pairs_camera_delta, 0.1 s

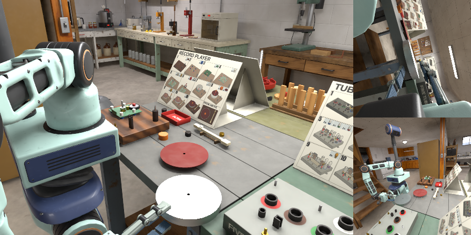R -36 244 623, 66 -30 69, 1 -91 -41, 51. Base. Camera 487, 0 -92 -40

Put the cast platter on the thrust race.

position x=+16 y=-7 z=+17 rotation rx=-0.1 ry=+0.0 rz=+0.0 grip=-3 | base forward=+0 left=+0 turn_left=+0.0
